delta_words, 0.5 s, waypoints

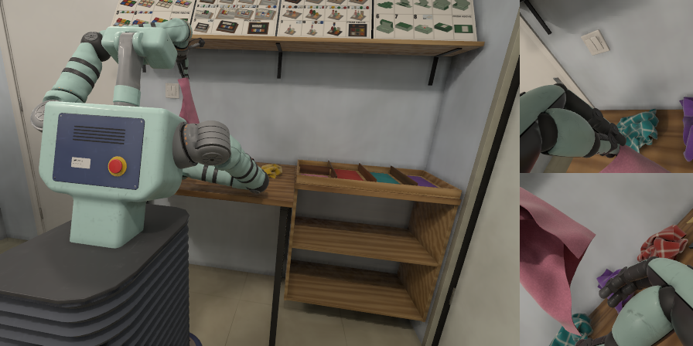R -329 234 1138, -69 -7 72, 73 0 69, 47, tips 12 9 104, 18 69 105, 3 69 105. L -326 -85 1185, 18 95 25, 58 10 -81, 0, tips 12 -38 105, 19 -40 105, 4 -39 105. Base. Camera 1158, 2 27 96, 100 -6 0

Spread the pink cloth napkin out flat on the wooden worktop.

R left 26 up 5 away 28 tipaway 0 open 1t500500500i500500500 L right 0t503481492i497513494m500505498
